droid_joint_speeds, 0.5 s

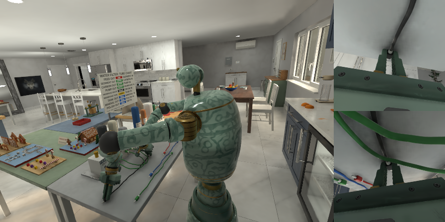R joints 94 -9 -126 68 -121 102 -50, 477 -47 16, 5 -49 -87, 99 11 -1, 13. L joints 101 43 -132 94 -136 89 -57, 479 395 16, 0 50 -87, -100 0 0, 13. Torso joints 311. Base. Camera -145 850 654, 42 -86 -27, -91 -42 -8

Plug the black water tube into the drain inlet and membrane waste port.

[0.14, 0.03, 0.02, 0.22, -0.01, 0.01, -0.02, 1.00, 0.16, 0.07, -0.07, 0.22, -0.09, 0.03, -0.08, 1.00, 0.000, 0.000, 0.000, 0.000]
